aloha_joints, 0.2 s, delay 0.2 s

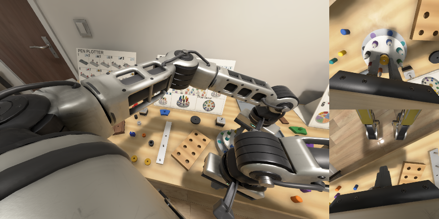R joints 97 15 -107 127 -94 74 -82, 255 -16 885, 0 0 -100, -24 97 0, 0. L joints 88 1 -103 66 -86 77 -131, 487 -39 864, 0 0 -100, 26 97 0, 24. Torso joints 393. Base. Head 40 45. Camera 102 52 1269, 54 45 -71, 64 -77 0
[1.540, 0.014, -1.795, 1.145, -1.508, 1.352, -2.278, 0.22, 1.690, 0.254, -1.873, 2.225, -1.647, 1.287, -1.425, 0.00, 0.393, 0.000, 0.000, 0.000, 0.697, 0.786]

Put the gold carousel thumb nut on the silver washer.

[1.532, 0.019, -1.783, 1.154, -1.521, 1.358, -2.867, 0.00, 1.690, 0.254, -1.873, 2.225, -1.647, 1.287, -1.424, 0.00, 0.393, 0.000, 0.000, 0.000, 0.698, 0.786]
